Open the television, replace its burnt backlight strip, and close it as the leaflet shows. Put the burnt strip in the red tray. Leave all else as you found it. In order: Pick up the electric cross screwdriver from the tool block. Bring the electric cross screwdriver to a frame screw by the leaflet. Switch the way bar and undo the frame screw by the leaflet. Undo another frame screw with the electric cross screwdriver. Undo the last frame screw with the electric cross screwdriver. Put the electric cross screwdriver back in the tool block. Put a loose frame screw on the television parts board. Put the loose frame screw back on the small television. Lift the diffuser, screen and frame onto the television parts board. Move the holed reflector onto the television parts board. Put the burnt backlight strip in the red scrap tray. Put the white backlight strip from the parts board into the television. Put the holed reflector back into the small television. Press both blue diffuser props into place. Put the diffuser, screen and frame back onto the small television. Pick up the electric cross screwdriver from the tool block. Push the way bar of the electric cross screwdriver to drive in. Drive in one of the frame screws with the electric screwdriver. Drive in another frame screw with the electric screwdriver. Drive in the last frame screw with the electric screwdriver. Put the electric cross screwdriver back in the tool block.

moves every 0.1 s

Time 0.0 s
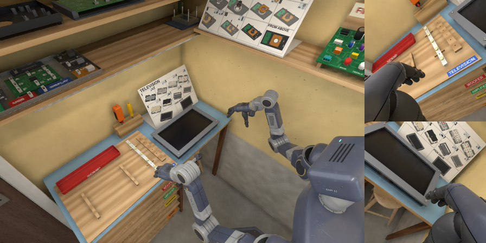C546 R576699441500600500425500566096t515488623i521606624m504606625r487607622l472604602e631715412 L484710357500600500575500434096t515512623i521394624m504394625r487393622l472396602e523726309

R500499499 L500499499
R500497499 L500498499
R500492498e500493500 L500493498e500493500
R500485498e500486499 L501485498e501486499
R501479498e500480499 L501479498e500479500
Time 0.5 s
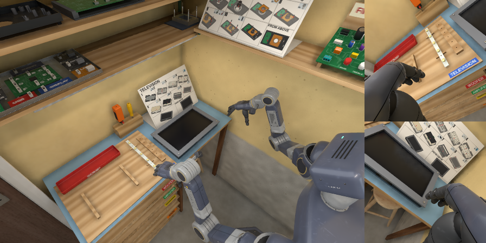C546 R576695441500600500425500566096t515488623i521606624m504606625r487607622l472604602e631711413 L484705357500600500575500434096t515512623i521394624m504394625r487393622l472396602e523722310

R501474498e499476502 L501475499e498476502
R500473499e498475503 L500473499e497475503
R500476499e498478501 L500477499e499478501
R500479499e499480500 L500480499e500480500
R500480499e500481500 L500480498e500480500
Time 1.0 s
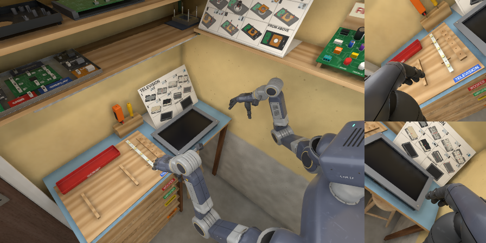C546 R576682441500600500425500566096t515488623i521606624m504606625r487607622l472604602e630699413 L484693357500600500575500434096t515512623i521394624m504394625r487393622l472396602e523710310

R501480498e500481500 L500479498e500480500
R501480498e500481499 L500480499e500481499
R500479499e500480500 L500479499e500480500
R500479499e500480500 L500480498e500480500
R500479498e500480500 L500480498e500480500
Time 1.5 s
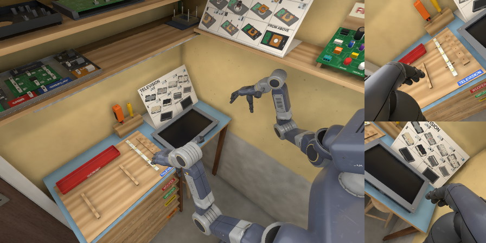C546 R576671441500600500425500566096t515488623i521606624m504606625r487607622l472604602e631688413 L484681357500600500575500434096t515512623i521394624m504394625r487393622l472396602e522699310

R501482498e500482498 L501482499e501482498
R501487499e501487496 L501487499e503486497
hold
hold
hold
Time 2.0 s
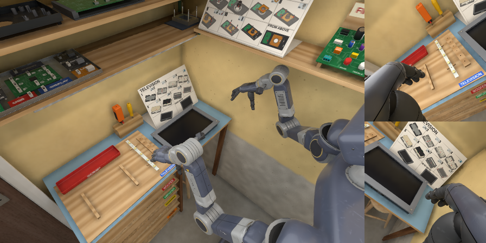C546 R576667441500600500425500566096t515488623i521606624m504606625r487607622l472604602e631683412 L485677357500600500575500434096t515512623i521394624m504394625r487393622l472396602e523693309

hold
R500498498
hold
L500499498t517491502i501493497m500497500
Lt548461497i502480490m500484497r499493498l499498499
Lt560431479i504471482m500471491r498479491l496494496
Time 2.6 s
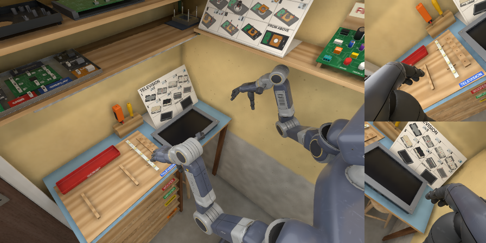C546 R576667441500600500425500566096t515488623i521606624m504606625r487607622l472604602e631682412 L484677357500600500575500434096t534502625i522388622m504389625r487392621l472395602e523693309

Lt539411459i505469476m500462481r496474486l492488490
Lt500420455m500470481r496473481l491486487
Lt481449470m500484488r497483486l492487486
Lt483478488i501497496r499494495l495493493
Lt490494499i501499499m500506505r500502502
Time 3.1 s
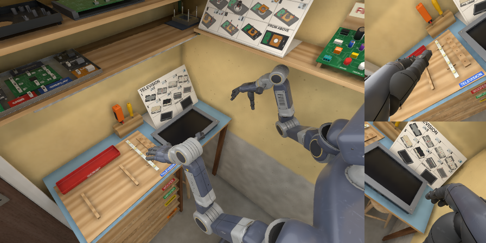C546 R576667441500600500425500566096t515488623i521606624m504606625r487607622l472604602e631682412 L484677357500600500575500434031t562400577i526361602m504349605r483359601l462381590e523693310

Lt493505509i502508507m501554522r501524515l500506505
Lt488513514i502517513m501600499r505576512l506544517
Lt480519515i502520514m501598458r507599474l515577496
Lt477516509i501516510m501557440r506574441l515573462
Lt486510504i501508504m501514458r503529445l519537452
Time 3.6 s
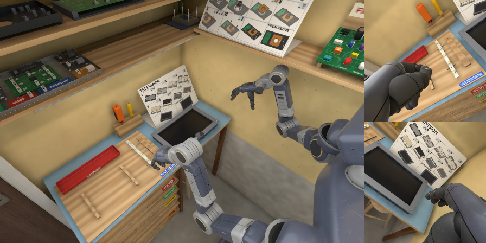C546 R576667441500600500425500566096t515488623i521606624m504606625r487607622l472604602e631682412 L484677357500600500575500434000t539417594i529384620m505459580r490461586l472457588e523693310

Lt493502499l507506470
Lt499503501i500501500m500500495l499499488
R499500497501499500500t500504501i500496501m500496500r500496500l500497502 L500500497i500500499r500500498l499499496
R492502490503495500500t500511501i500488501m500488500r500488500l500491505e507500500 L498502488503503502500t500502501l500499497
R483505481506489501500i500488501m500488500r500488500e513500499 L496505475505506503500
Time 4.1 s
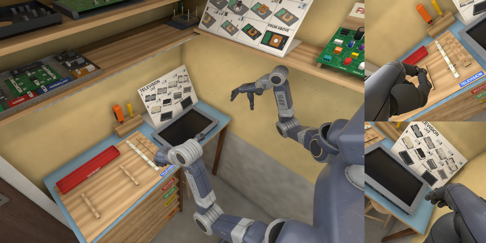C546 R575667439500600502422499563093t515492624i521600626m504602625r488602622l472601604e632682412 L484678355499600501574502433000t533422595i528393624m505460564r490463559l478463555e524695308

R473508470510482501500t500513500i500488500m500488500r500488500l501491504e516501498 L493507461508510505500
R466512461513477501500t500505501i500499500m500499500r500495500e510504497 L492510451510513507500
R462513457514475501500t501519501i500491501m500495500r500495500l501496502e498508495 L491512446511514507500
R459512457514474502500t500505500i500498500m500499500r500498500l500498501e488511493 L490512446511514507500
R460513458514473502500t501517499i500491500m500494500e486511492 L489512446511514508500
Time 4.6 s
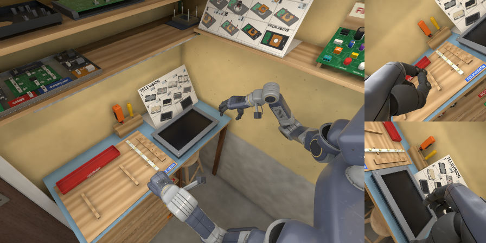C546 R556673421493597524404487525062t516512625i521587626m504591625r488590622l473591609e634685410 L479683331489597521556523420000t533422595i528394624m505460564r490463559l478462555e530707290

R462514459514473501500t499493499i500502499m500498500e486510493 L489513446510514508500
R463514461515474502500e483512491 L491512450510513507500
R463514462515474502500e482512490 L493510457509511505500
R463514461514474502500e483507493 L494508469506508504500
R463513460514474502500 L496505481503505503500
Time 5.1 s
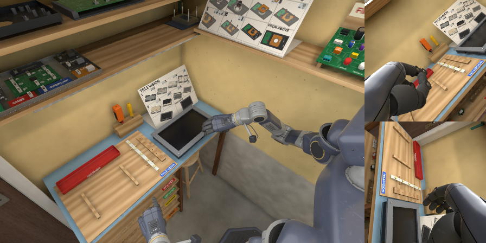C546 R534681400475587542405486472068t514506624i521589625m504588625r488589622l472591609e625690406 L473689307484590540534543416000t533422595i528394624m505460564r490463559l478462555e534711280

R462514461514474501500 L499503491501503501500
R461514463514474501500
R465513465513476502500
R471511470511479502500
R479508478508485501500
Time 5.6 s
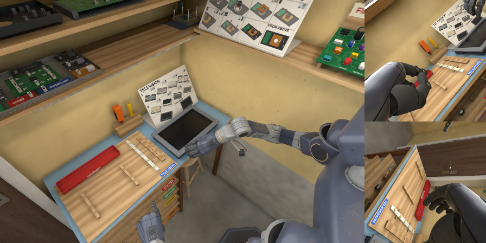C546 R513688381453576546428497430068t514505624i521589625m504588625r488589622l472591609e613688406 L473690305485590541532544416000t533422595i528394624m505460564r490463559l478462555e534711279

R487506486505491501500
R495503493502495501500
Re500497502
hold
hold
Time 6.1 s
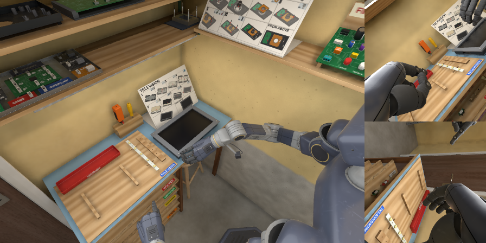C546 R509689377448573545435500424068t514505624i521589625m504588625r488589622l472591609e611686407 L473690305485590541532544416000t533422595i528394624m505460564r490463559l478462555e533711279

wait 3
R502499500 L502499499
hold
hold
L501499500
hold
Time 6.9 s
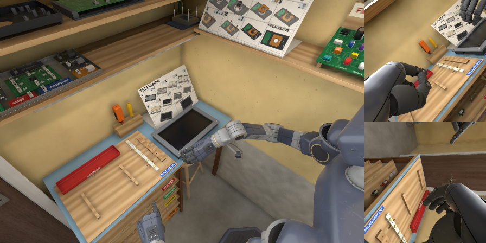C546 R509689377448573545435500424068t514505624i521589625m504588625r488589622l472591609e611686407 L473690305485590541532544416000t533422595i528394624m505460564r490463559l478462555e533711279

B502501500
B508504499
B516508498
B524512498
R497501500 B532515497
